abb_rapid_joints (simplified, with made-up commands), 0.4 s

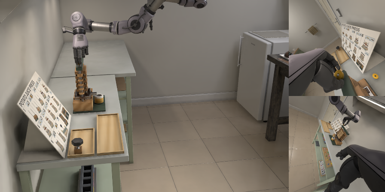R joints -16 50 129 72 -71 -40, 348 -301 329, 1 0 -100, 38 93 0, 96, tips 15 -10 124, 26 103 125, 5 104 125, -11 40 66, -27 37 59. L joints 34 2 59 -33 -105 106, 538 398 289, 0 0 -100, 40 -92 0, 28, tips 15 -21 124, 22 -64 125, 5 -63 125, -11 -40 66, -27 -38 59. Torso joints 710. Base. Camera -217 1913 757, 24 -90 -37, -97 -25 -2
T_ROB_R: MoveAbsJ [-15.7,50.2,129.1,71.8,-71.0,-40.1], v10, fine, tool0;
T_ROB_R: g_MoveTo 96.0;
T_ROB_R: Set_thumb [15.1,-10.0,123.7];
T_ROB_R: Set_index [25.7,103.3,125.2];
T_ROB_R: Set_middle [5.0,103.6,125.2];
T_ROB_R: Set_ring [-11.3,40.4,65.8];
T_ROB_R: Set_little [-27.0,37.5,59.5];
T_ROB_L: MoveAbsJ [34.0,2.4,58.7,-33.1,-105.2,106.5], v10, fine, tool0;
T_ROB_L: g_MoveTo 27.8;
T_ROB_L: Set_thumb [14.7,-21.0,123.9];
T_ROB_L: Set_index [22.0,-64.2,125.1];
T_ROB_L: Set_middle [5.0,-63.5,125.0];
T_ROB_L: Set_ring [-11.3,-40.0,65.7];
T_ROB_L: Set_little [-27.0,-37.5,59.4];
Set_torso [709.6];
Set_base [0.0,0.0,0.0];

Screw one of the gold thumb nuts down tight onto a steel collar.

T_ROB_R: MoveAbsJ [-15.7,49.9,129.2,71.7,-71.2,-40.1], v10, fine, tool0;
T_ROB_R: Set_thumb [15.0,-10.0,124.0];
T_ROB_R: Set_index [25.9,103.3,125.4];
T_ROB_R: Set_middle [5.0,103.8,125.2];
T_ROB_R: Set_ring [-11.4,40.4,65.9];
T_ROB_R: Set_little [-27.1,37.8,59.1];
T_ROB_L: MoveAbsJ [18.4,5.0,83.5,-27.7,-83.8,60.8], v300, fine, tool0;
T_ROB_L: g_MoveTo 6.3;
T_ROB_L: Set_thumb [18.1,-54.3,113.6];
T_ROB_L: Set_index [20.9,-50.6,120.3];
T_ROB_L: Set_middle [5.0,-49.9,119.0];
T_ROB_L: Set_ring [-11.3,-40.0,62.7];
T_ROB_L: Set_little [-27.0,-37.5,56.0];
